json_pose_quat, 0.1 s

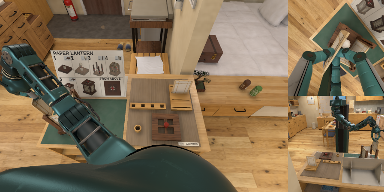R 230 597 279, 5 15 -99, 62 -78 -9, 1, tips 0 -12 153, 6 4 151, -6 4 150. Base. Camera 95 28 786, 52 22 -83, 39 -92 0
{"arm": {"position": [0.230, 0.597, 0.279], "rotation": [0.062, -0.943, -0.324, -0.047], "gripper": 0.001, "thumb": [0.000, -0.012, 0.153], "index": [0.006, 0.004, 0.151], "middle": [-0.006, 0.004, 0.150]}, "base": [0.000, 0.000, 0.000]}

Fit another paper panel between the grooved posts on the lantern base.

{"arm": {"position": [0.230, 0.598, 0.240], "rotation": [0.063, -0.943, -0.324, -0.047], "gripper": 0.000, "thumb": [0.000, -0.002, 0.147], "index": [-0.003, -0.002, 0.145], "middle": [0.002, -0.002, 0.145]}}
